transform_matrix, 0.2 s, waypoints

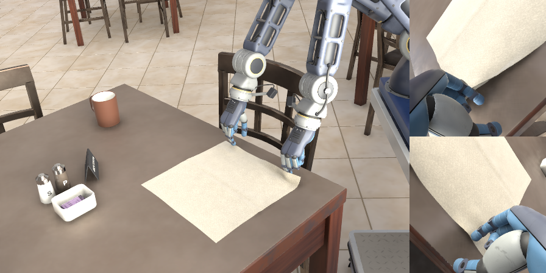R 709 -28 781, -13 -15 -98, 67 72 -20, 18, tips 13 18 105, 13 61 106, 5 36 62, -8 33 56. L 560 120 781, -14 -14 -98, -67 -72 20, 18, tips 13 -18 104, 13 -61 105, 5 -36 62, -8 -33 55. Camera 657 1148 1501, 11 -85 -52, -99 -8 -8
right matrix: -0.733 0.667 -0.135 0.709 0.680 0.718 -0.146 -0.028 -0.001 -0.199 -0.980 0.781; gripper: 0.018; thumb: 0.013 0.018 0.105; index: 0.013 0.061 0.106; middle: 0.005 0.036 0.062; ring: -0.008 0.033 0.056
left matrix: 0.732 -0.668 -0.136 0.560 -0.682 -0.717 -0.145 0.120 -0.001 0.198 -0.980 0.781; gripper: 0.018; thumb: 0.013 -0.018 0.104; index: 0.013 -0.061 0.105; middle: 0.005 -0.036 0.062; ring: -0.008 -0.033 0.055

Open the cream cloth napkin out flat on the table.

right matrix: -0.733 0.668 -0.130 0.706 0.681 0.719 -0.142 -0.032 -0.001 -0.193 -0.981 0.792; middle: 0.005 0.036 0.061
left matrix: 0.733 -0.667 -0.134 0.557 -0.681 -0.718 -0.146 0.117 0.001 0.199 -0.980 0.792; index: 0.013 -0.060 0.105; ring: -0.008 -0.034 0.055
